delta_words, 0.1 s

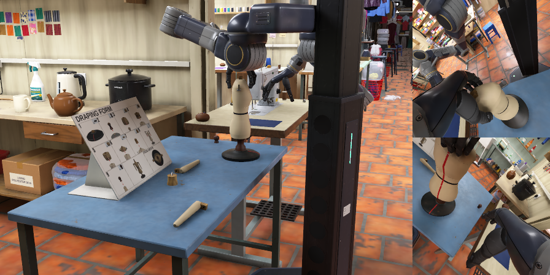R 315 300 1909, 0 100 -1, -97 0 24, 96, tips 15 -12 123, 21 106 124, 4 106 125, -13 106 122, -28 105 102. L 133 218 1760, 2 100 -1, -98 2 19, 70, tips 14 -5 124, 21 -90 126, 4 -91 125, -13 -87 122, -28 -87 109. Base. Camera 520, 0 24 97, 100 1 0

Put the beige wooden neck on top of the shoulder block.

R right 0t500500501i500500501m500500500r500500500l500500500 L up 30 tipaway 0 open 26t500516499i500488500m500486500r500485500l500486495 B500500500
